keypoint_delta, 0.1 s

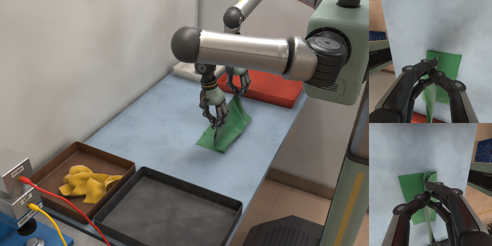R 232 798 1398, 21 97 -11, 86 -24 -45, 0, tips 0 -9 145, 23 -1 145, 0 9 147, -23 -3 145. L 122 810 1189, 21 97 -11, -85 24 46, 0, tips 0 6 144, 23 6 144, 0 -11 148, -23 2 145. Base. Camera 933, 0 56 83, 100 0 0

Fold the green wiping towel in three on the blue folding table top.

R502499500504498497496501501t500512494i500499500m500491497r500498498 L502498499498499499498500499t500490495i500500500m500511496r500502499 B500500500
